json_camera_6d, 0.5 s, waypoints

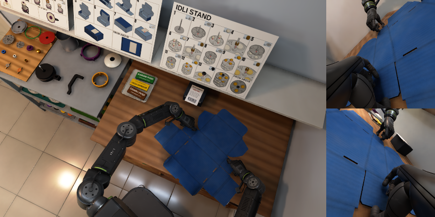R 371 324 1289, -8 22 97, -45 -88 16, 27, tips 13 11 91, 13 66 91, 5 36 62, -9 34 56, -18 33 50. L 149 117 1370, 15 43 89, -88 -36 32, 27, tips 13 -11 91, 13 -66 92, 6 -36 62, -8 -34 55, -18 -32 50. Base. Camera 2122, 0 -36 -93
{"right": {"position": [0.371, 0.324, 1.289], "rotation": [-0.892, 0.420, -0.167, -0.445, -0.880, 0.164], "gripper": 0.027, "thumb": [0.013, 0.011, 0.091], "index": [0.013, 0.066, 0.091], "middle": [0.005, 0.036, 0.062], "ring": [-0.009, 0.034, 0.056], "little": [-0.018, 0.033, 0.050]}, "left": {"position": [0.149, 0.117, 1.370], "rotation": [-0.457, 0.829, -0.322, -0.877, -0.361, 0.316], "gripper": 0.027, "thumb": [0.013, -0.011, 0.091], "index": [0.013, -0.066, 0.092], "middle": [0.006, -0.036, 0.062], "ring": [-0.008, -0.034, 0.055], "little": [-0.018, -0.032, 0.050]}, "base": [0.000, 0.000, 0.000]}

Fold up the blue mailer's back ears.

{"right": {"position": [0.360, 0.298, 1.256], "rotation": [-0.893, 0.418, -0.167, -0.443, -0.882, 0.159], "gripper": 0.011, "thumb": [0.017, 0.018, 0.088], "index": [0.013, 0.066, 0.091], "middle": [0.006, 0.037, 0.061], "ring": [-0.009, 0.034, 0.056], "little": [-0.017, 0.033, 0.049]}, "left": {"position": [0.161, 0.115, 1.330], "rotation": [-0.456, 0.829, -0.324, -0.877, -0.356, 0.321], "gripper": 0.011, "thumb": [0.016, -0.017, 0.089], "index": [0.013, -0.066, 0.092], "middle": [0.006, -0.036, 0.062], "ring": [-0.008, -0.034, 0.054], "little": [-0.017, -0.032, 0.050]}, "base": [0.000, 0.001, -0.001]}
